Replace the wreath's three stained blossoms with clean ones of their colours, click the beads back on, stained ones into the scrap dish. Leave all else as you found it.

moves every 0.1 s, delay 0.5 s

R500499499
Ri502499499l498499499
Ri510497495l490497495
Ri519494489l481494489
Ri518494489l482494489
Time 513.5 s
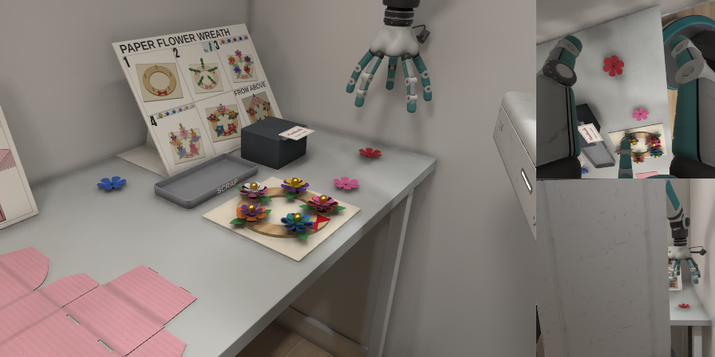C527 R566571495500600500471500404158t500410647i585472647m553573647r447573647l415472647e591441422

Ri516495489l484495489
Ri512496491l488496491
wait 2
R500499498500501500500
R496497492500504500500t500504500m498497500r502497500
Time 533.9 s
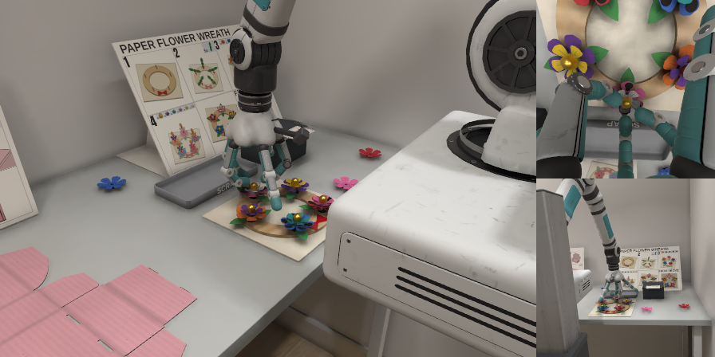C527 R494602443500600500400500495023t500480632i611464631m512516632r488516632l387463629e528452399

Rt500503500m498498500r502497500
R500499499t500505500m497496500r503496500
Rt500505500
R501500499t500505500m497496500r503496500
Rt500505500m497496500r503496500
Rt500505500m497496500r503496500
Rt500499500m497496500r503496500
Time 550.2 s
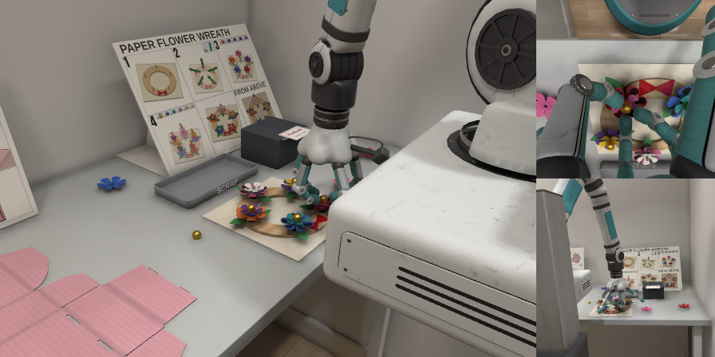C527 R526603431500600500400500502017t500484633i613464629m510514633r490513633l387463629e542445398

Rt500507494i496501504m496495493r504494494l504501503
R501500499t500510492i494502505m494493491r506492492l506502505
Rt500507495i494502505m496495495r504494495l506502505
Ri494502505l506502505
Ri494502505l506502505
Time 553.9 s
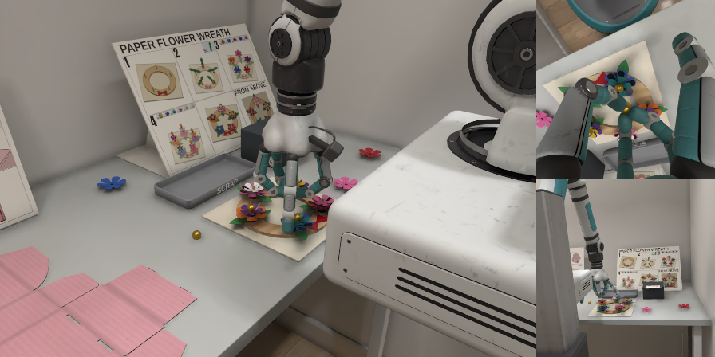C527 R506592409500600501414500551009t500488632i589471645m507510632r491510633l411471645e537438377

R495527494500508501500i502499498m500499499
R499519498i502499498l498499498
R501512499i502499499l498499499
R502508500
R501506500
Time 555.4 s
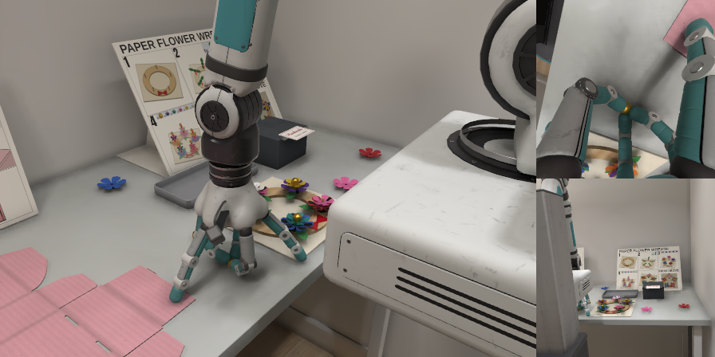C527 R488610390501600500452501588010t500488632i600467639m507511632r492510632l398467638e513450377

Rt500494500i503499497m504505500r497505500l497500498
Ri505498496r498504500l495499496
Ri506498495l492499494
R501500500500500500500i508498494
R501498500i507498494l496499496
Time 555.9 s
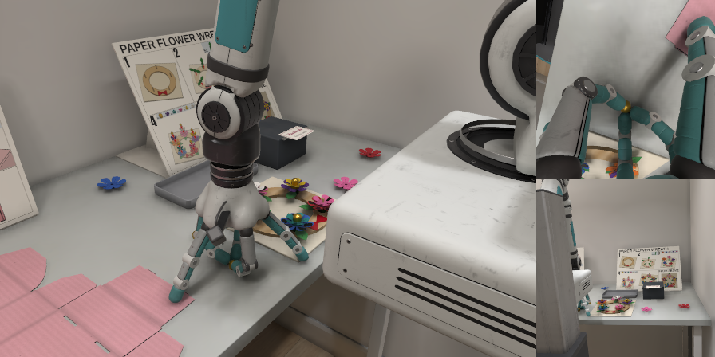C527 R488610390500600500453500588013t500486633i602467638m508512633r490512633l396465636e514450377

R502494500
R502489500i501500499
R503482502500501501500i502500498
R506474504500502500500
R514467512500504500500i503499497
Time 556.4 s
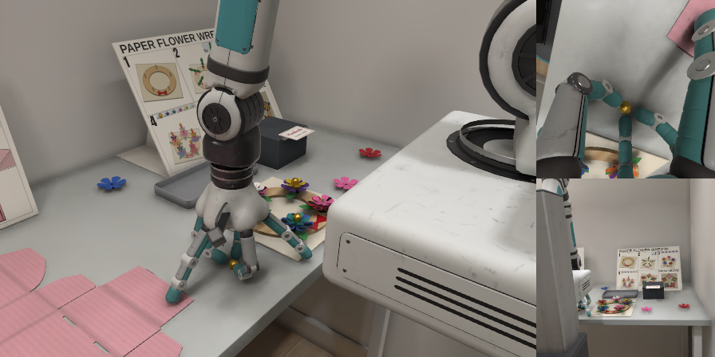C527 R488611390500600500453500588024t500480632i610464632m512517633r488516633l388464630e513450377

R523466522500506500500
R534476532500508500500
R540489538500508500500i502499498
R538500537500508499500
R533507532500507499500
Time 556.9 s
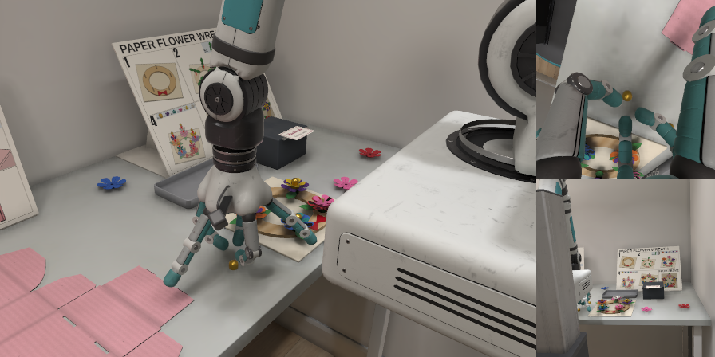C527 R489603391500600500454500589024t500480632i611464631m512517633r488516633l387464629e520444375

R523512522501505499500
R514513512501503499500
R507509505
hold
hold
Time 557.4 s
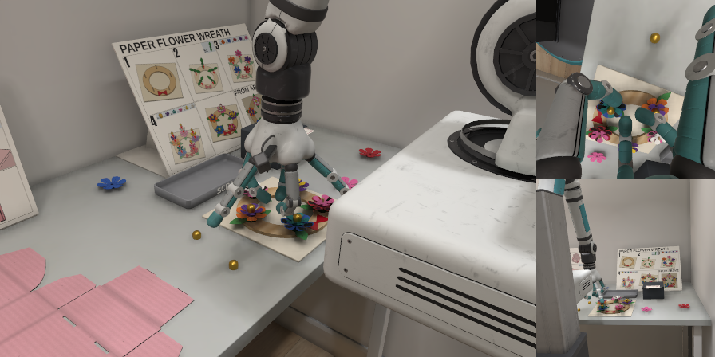C527 R506593407499600500467500594024t500480632i613463629m512517633r488516633l387464629e537438378

hold
R502508500
R502516500
R501514500
R501508500
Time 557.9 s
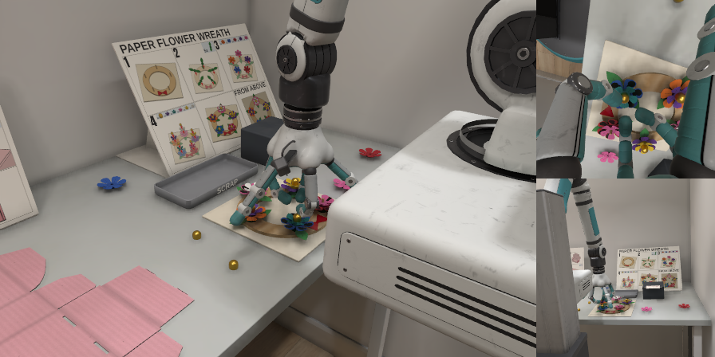C527 R513598414500600500471500596024t500480632i613463629m512517633r488516633l387464629e537440385

hold
hold
R502500499t500501500m499499500r501499500
Rt500505500m497496500r503496500
R502499499
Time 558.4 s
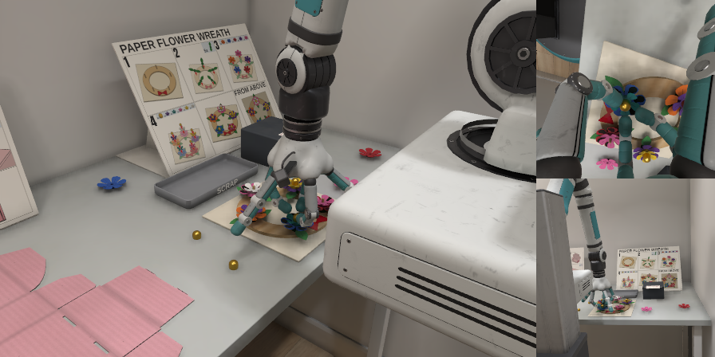C527 R513603414500600500471500596024t500480632i613463629m512517633r488516633l387464629e534443389

Rt500504500m497496500r503496500
R501500500t500504500m497496500r503496500
Rt500505500m497496500r503496500
Rm497496500r503496500
Rt500500499i499500500m500499499r501499499
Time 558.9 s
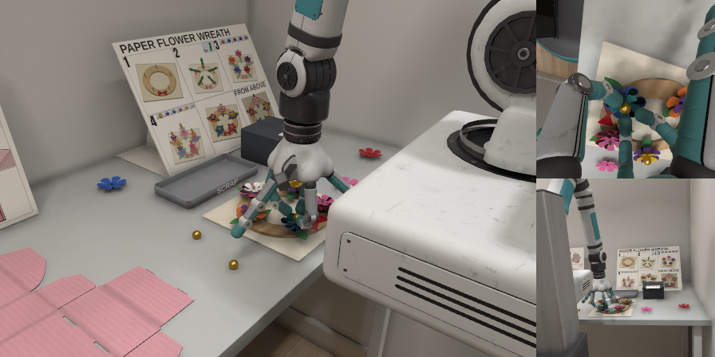C527 R513603414500600500471500596019t500483632i613463629m511515632r490514633l387464629e533444390

Rt500503496i498501502m498497496r503497496l501500501
Rt500507494i496502504m496494494r505494494l503501503
Rt500509493i494502505m494493493r506493493l506502505
Ri493502506l506502505
Ri493502505l506502505
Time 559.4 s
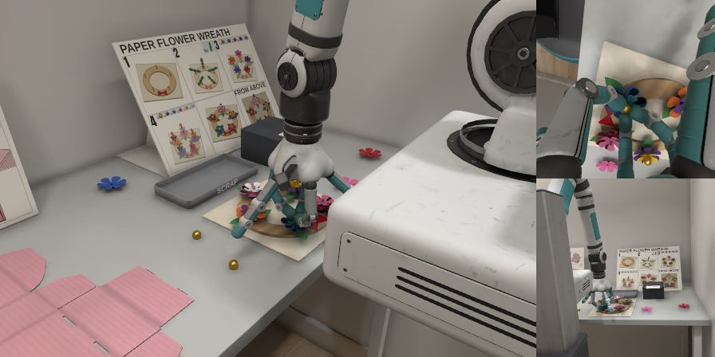C527 R513603414500600500471500596009t500488633i613463629m508511634r492510634l387464629e534444390

Ri494502505l506502505
Rl506502504
Ri495502503l506502504
Ri497501502l507502504
R501496499l506502504
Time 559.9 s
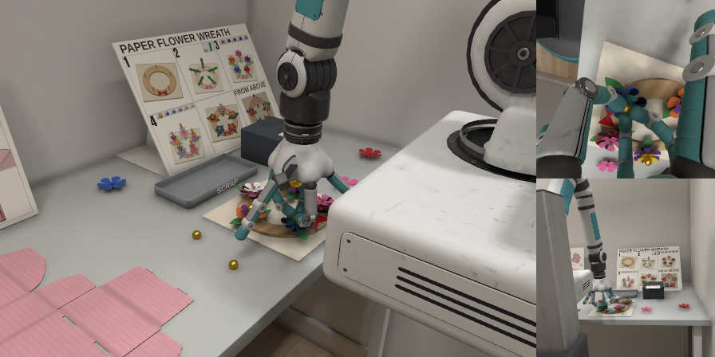C527 R513603414500600500471500596009t500488632i606466635m508511632r492510633l392465633e533444390

R501493499i497501502l506502503
R501489499i498501501l505501503
R501489500l505501503
R501493500
Ri498500501l504501502
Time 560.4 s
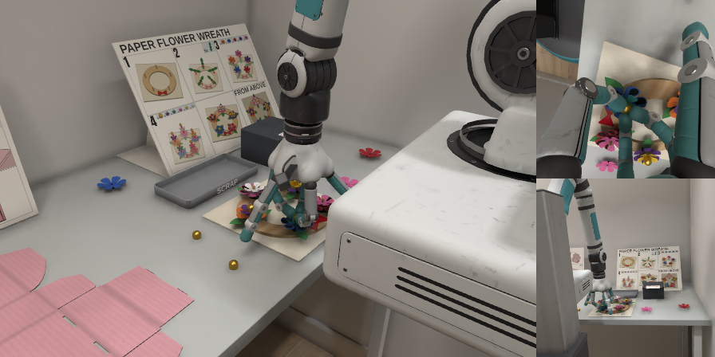C527 R513603414500600500471500596009t500488632i598468641m508511632r492510633l402468640e534444389

hold
hold
R495491498500504500500t500506495i498501501m496494495r505494494
R488483495500508500500t500505496m497495496r505496495
R475483489500515500500t500504497i498501501m497496497r504496496
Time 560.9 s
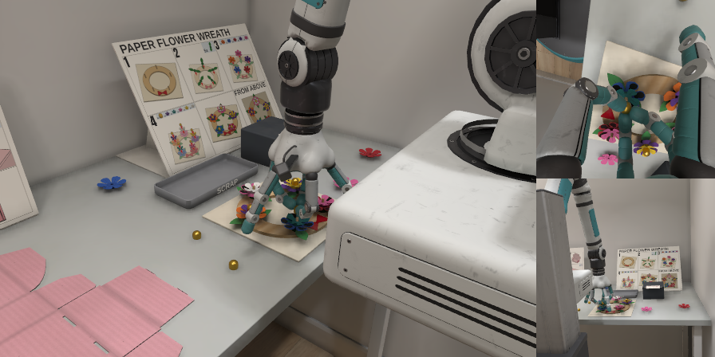C527 R514599414500600500471500596009t500488632i595469643m507511632r492510633l410470644e536441386

R462488485500522501500t500503498m498497497r504497497
R452495482500526501500i498500501m498497498r503498498
R450503480499528500500t500502499i499500500m498498498l499500500
R456516481499528500500i500500499l497500499
R465526485500525501500i502499499r502498498l496499498
R479529491500518501500i504499498l496499498
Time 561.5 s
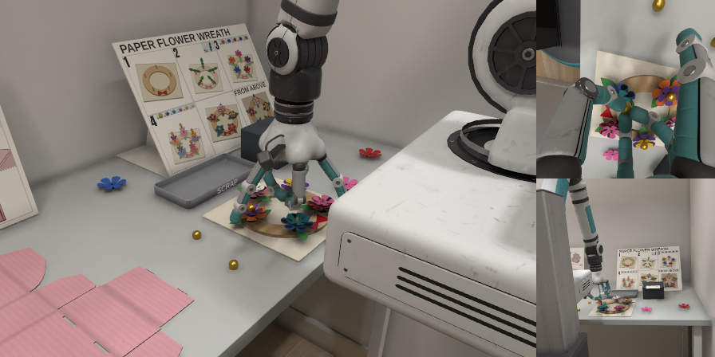C527 R507594411500600500484500599009t500488632i593470644m508511632r492510632l411471645e537439381

R492527496499511501500i504499498l496498498
R499521499i503499498m498499499l496499498
R502514501500501501500i503499498l497499498
R502509501i503499498l497499498
R501506500
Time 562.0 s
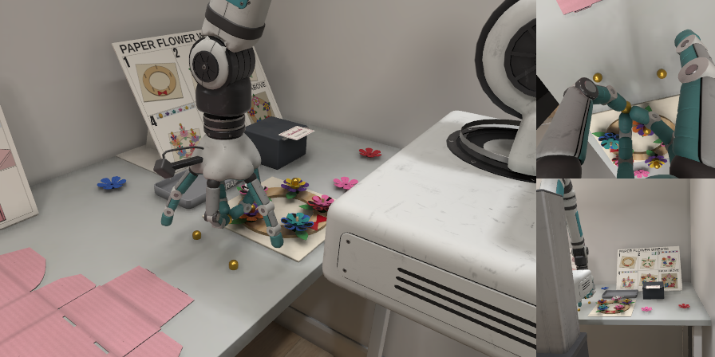C527 R482601401501600501537499593009t500488632i593470643m508510632r493510632l408470644e518447379

R501503500
Ri501500500r502499499l499499499
hold
hold
Rt500501499m499499499r501499499
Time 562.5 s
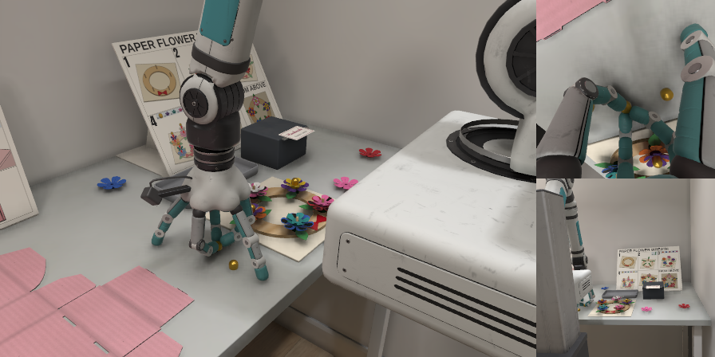C527 R480610401500600500543500590009t500488632i597468641m508511633r492510632l403468641e513452382

R502500499t500499500i500500499m500499500r500499500l500500501
Rm500501500r499500500
Rt500499500i499500500m501501500r499501500
Rt500499500m501502500r499502500l499500499
Rt500498500l500500499
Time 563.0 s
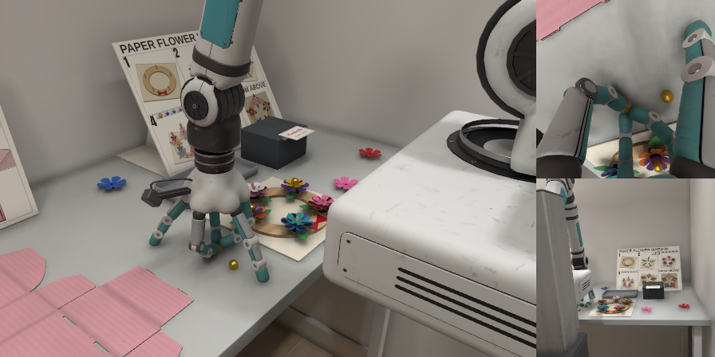C527 R480610401500600500543500590009t500488632i599468640m508511633r493510633l401468640e512453383

Rt500495500m503504500r497504500
Rt500494500i503499498m503504500r497505500l496499497
Ri510496493l494498496
Ri511496492l493498495
R501498500i510496492m501501500l491497493
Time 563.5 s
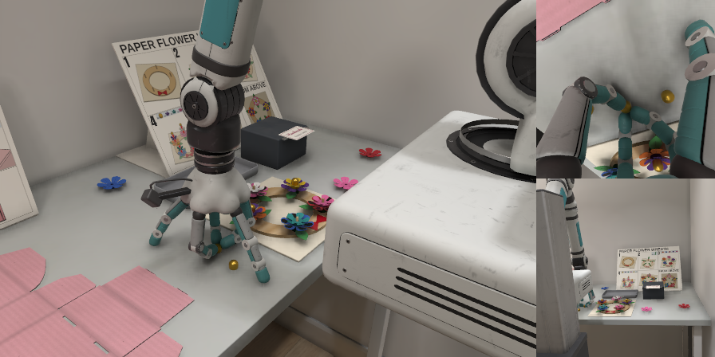C527 R480610400500600500543500590012t500486633i600468639m509512633r491511633l400468640e512453383

R501494500t500496500m503504500r497503500
R501489500t500493500i502499498m505506500r496506500l495498496
R503481501500497500500t500490500m506508500r494508500l498499498
R507473502500492500500
R519468506500485500500
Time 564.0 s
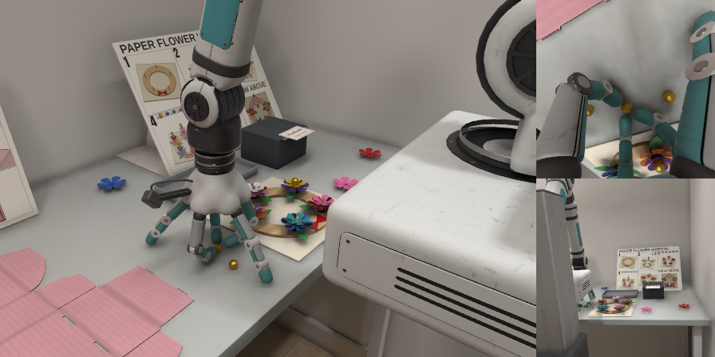C527 R481611400500600500543500590023t500480633i608465633m511516633r488516633l395466636e512453382

R531468512500478500500l498500498
R544478519500474500500
R552491523500472500500l497499497
R550501522500472499500
R543508518500475499500
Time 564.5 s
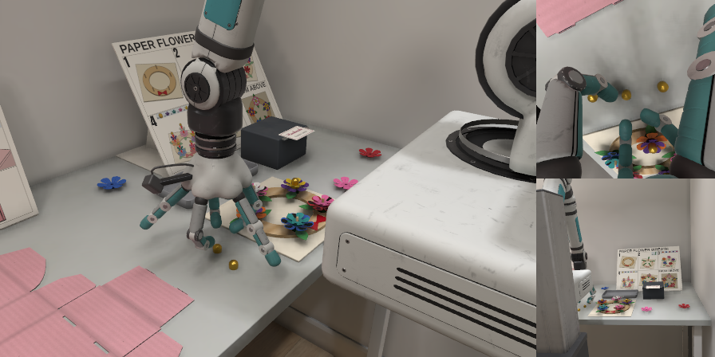C527 R483601401500600500535500594043t500470633i612463629m518524633r483524633l389464631e522444378

R529512511500482499500
R517514506501489499500
R507509502
R502503500500499500500
hold
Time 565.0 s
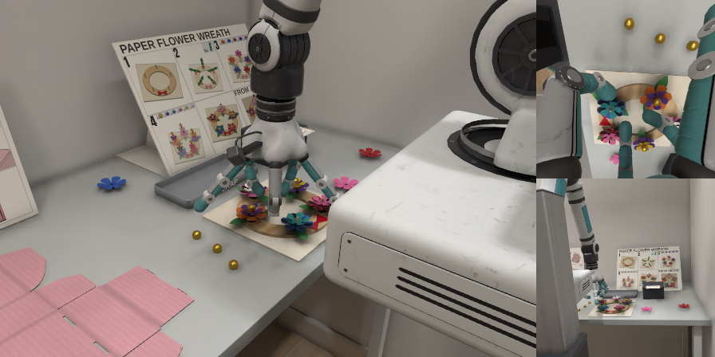C527 R505593410499600500490500600045t500469633i613463629m518525633r482525633l389464631e536439380

hold
R501507501
R502513501
R502512501
R502507501
